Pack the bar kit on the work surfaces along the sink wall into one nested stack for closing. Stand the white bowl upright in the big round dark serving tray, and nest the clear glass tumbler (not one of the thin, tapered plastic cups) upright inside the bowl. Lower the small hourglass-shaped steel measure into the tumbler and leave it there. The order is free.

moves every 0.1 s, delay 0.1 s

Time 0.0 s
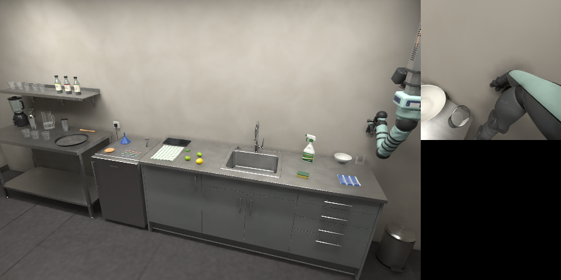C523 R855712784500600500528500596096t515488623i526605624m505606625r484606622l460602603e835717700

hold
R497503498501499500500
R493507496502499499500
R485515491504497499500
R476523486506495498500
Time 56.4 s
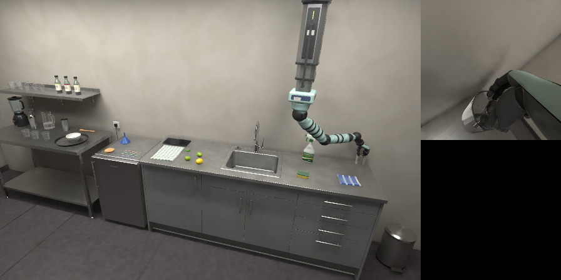C523 R853767791502600505599497516040t515520625i523574625m505575625r489540566l473537560e746716760

R500500500t500494500i500505500m500503501
R499496500i501506500
R499491500t500493500m500504501
R500492500t500491500i501506500m500506500
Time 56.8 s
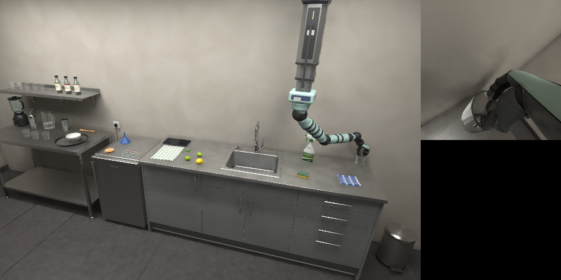C523 R853766791502600505599497516046t515517624i523579625m505577626r489540566l473537560e746717760

R500494499501501501500i500501500m500502499
R500495499502503501500t500497500i500502500m500503499
R500495499503503501500t500501500
R499495500503503501500t500498500i500504500m500505500
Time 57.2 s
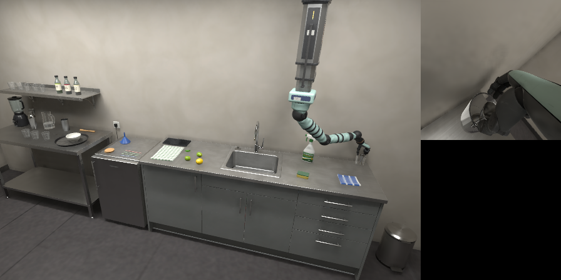C523 R853763791501600507599498513057t515510624i524582625m505581625r489540566l473537560e746717759

R499495498503503501500t500499500i500502500m500502500
R499495499503503501500t500496500i500504500m500505500
R499494499502503501500t500499500i500501500m500501500
R499494500502502501500t500496500i500504500m500504500
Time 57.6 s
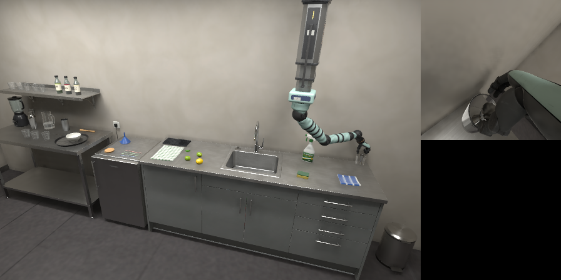C523 R853761790500599511600499508063t515508624i524586625m505586625r489540566l473537560e746717759

R500495500503502501500t500499500i500501500m500501500
R500497499502502501500t500496500i500504500m500505500
R500498499t500493500i501507500m500507500
Rt500490500i501510500m500510500
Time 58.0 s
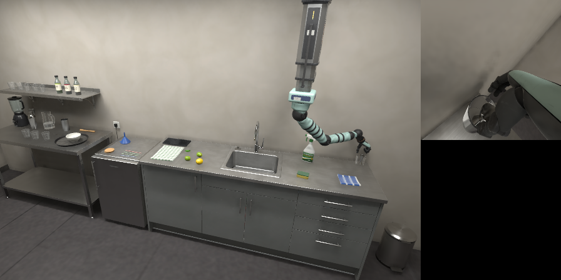C523 R852759790499599514600500505069t515505624i524589625m505589625r489540566l473537560e746717758

R500500500501500500500t500489500m500510500
Ri501506500
hold
R500501500t501500500
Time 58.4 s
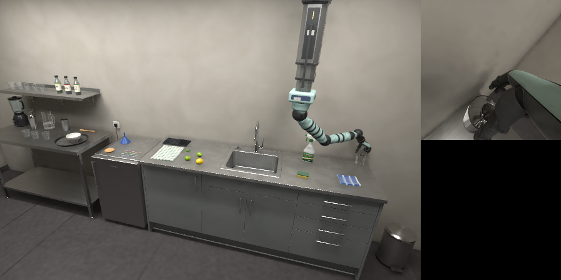C523 R852759790499599515600500505092t514493624i525599625m505600625r489540566l473537560e746717758

R501506500500501500500
R501512500
R501517500
R501521500
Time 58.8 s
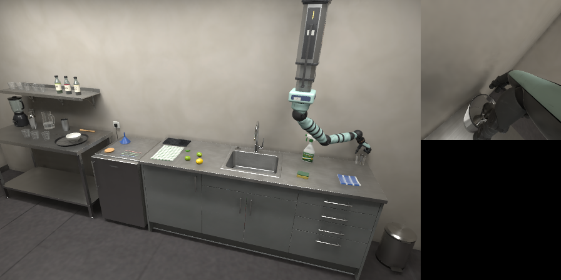C523 R853762790499599515600500505092t515493625i525600625m505600625r489540566l473537560e746717758

R500519500
R500514500
R500508500
R500503500
